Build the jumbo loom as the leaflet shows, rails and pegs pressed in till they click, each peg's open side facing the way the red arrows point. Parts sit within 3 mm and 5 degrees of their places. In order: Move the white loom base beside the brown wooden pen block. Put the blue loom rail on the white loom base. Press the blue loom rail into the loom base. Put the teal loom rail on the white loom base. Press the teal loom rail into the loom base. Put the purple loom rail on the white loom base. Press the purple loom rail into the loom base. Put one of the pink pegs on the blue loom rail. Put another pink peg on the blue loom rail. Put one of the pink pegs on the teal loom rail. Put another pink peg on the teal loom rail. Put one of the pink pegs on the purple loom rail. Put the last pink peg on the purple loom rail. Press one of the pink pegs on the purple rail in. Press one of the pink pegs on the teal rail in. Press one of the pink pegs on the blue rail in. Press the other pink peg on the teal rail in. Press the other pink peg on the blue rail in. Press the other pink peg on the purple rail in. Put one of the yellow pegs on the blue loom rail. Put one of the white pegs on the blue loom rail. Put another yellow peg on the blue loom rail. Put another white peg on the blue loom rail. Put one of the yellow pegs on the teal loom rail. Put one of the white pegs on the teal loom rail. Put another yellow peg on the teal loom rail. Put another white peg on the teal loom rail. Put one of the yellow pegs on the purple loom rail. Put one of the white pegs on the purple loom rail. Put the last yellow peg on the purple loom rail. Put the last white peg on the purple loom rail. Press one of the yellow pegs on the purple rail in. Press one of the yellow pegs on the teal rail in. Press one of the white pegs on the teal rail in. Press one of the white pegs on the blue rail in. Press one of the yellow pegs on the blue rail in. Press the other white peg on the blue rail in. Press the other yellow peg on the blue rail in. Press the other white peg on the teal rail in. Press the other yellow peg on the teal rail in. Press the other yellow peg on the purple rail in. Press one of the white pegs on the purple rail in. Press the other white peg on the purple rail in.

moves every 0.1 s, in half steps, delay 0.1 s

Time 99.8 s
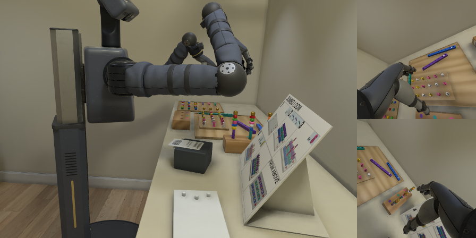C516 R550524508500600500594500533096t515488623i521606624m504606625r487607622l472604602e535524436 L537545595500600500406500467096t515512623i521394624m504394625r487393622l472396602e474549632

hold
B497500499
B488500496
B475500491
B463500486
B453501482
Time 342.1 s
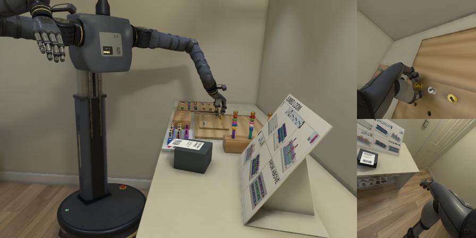C516 R400518472500600500559500419096t515470613i521623613m504624614r487624610l471618591e308488506 L563597640500600500426500433022t515472625i524434625m506435625r490460566l478461559e518503684

Lt500495500i500504500m500503500
Lm500504500
Lt500495500i500505500m500504500
Lt500495500i500505500m500504500
Lt500495500i500505500m500504500
Lt500495500i499505500m500504500
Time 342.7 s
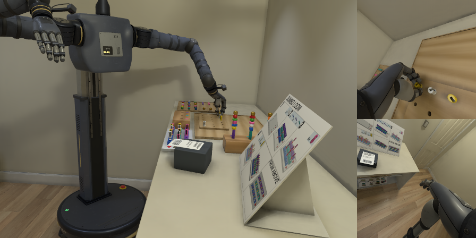C516 R400518472500600500559500419096t515470613i521623613m504624614r487624610l471618591e308488506 L563597640500600500426500433011t515466625i524439625m506439625r490460566l478461559e518503684

Lt500495500i499505500m500505500
Lt499500500i500505500m500505500
Lt500496498i500502499m500501499
Lt501490496i499502498m500502498r500499498l501500498
Lt501488496r500500497
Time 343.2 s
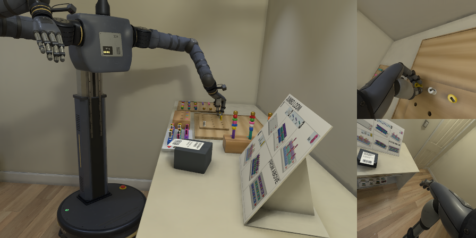C516 R400518472500600500559500419096t515470613i521623613m504624614r487624610l471618591e308488506 L563597640500600500426500433004t515464625i524445626m506444626r490460566l478461559e518502684

L500492500t501491497i499503499m500503498r500500497l501500497
L500480500i499505499m499504498r500500497
L501464502500504500500r500500497l501500498
L500450500500510500500r500500497l500500498
L493442488500516500500
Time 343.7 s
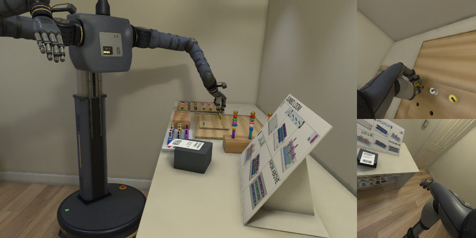C516 R400518472500600500559500419096t515470613i521623613m504624614r487624610l471618591e308488506 L563593640500600500425500434003t515461624i524444626m506443625r490460562l479461556e517501686

L484444472500518500500r500500497l500500498
L470464447500520500500
L459486426500520500500t500493498r500499498l500499498
L448498409500522500500e528504451
L445500401500522500500e533502437
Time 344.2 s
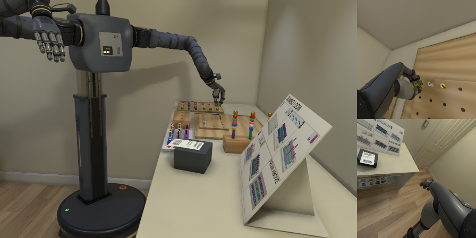C516 R400518472500600500559500419096t515470613i521623613m504624614r487624610l471618591e308488506 L558581630500600500415500447002t515461624i524444626m506443625r491460558l479460553e516499687

L447502397500522500500r499499499l500499499
L449506398500522500500
L448506399500524500500
L443504403500524500500r500499499l500499499
L440500402500522500500e517512414
